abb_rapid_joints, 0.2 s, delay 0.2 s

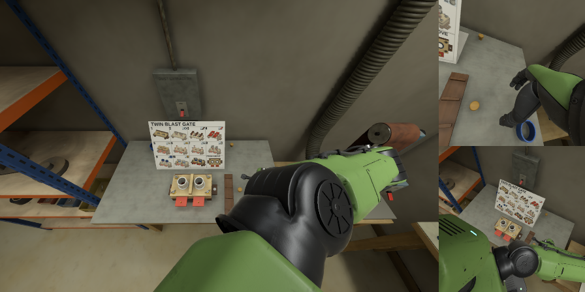R joints -58 58 123 -68 126, 174 -420 112, 2 12 -99, 27 -96 -11, 73, tips 15 3 124, 23 91 126, 6 91 126, -10 41 66. Torso joints 930. Base. Head -49 52. Camera 100 -57 819, 41 -47 -78, -75 -66 0
MoveAbsJ [-58.2,58.3,123.5,-68.0,125.6], vmax, fine, tool0;
g_MoveTo 73.0;
Set_thumb [14.7,2.9,124.3];
Set_index [23.4,90.7,125.7];
Set_middle [6.1,91.0,125.7];
Set_ring [-10.0,40.6,65.8];
Set_torso [930.3];
Set_base [0.0,0.0,0.0];
Set_head [-48.7,51.6];

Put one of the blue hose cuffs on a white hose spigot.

MoveAbsJ [-57.6,51.1,120.2,-73.1,131.7], vmax, fine, tool0;
Set_thumb [14.7,3.3,124.3];
Set_index [23.4,90.4,125.6];
Set_middle [6.1,90.7,125.7];
Set_ring [-9.9,40.7,65.4];
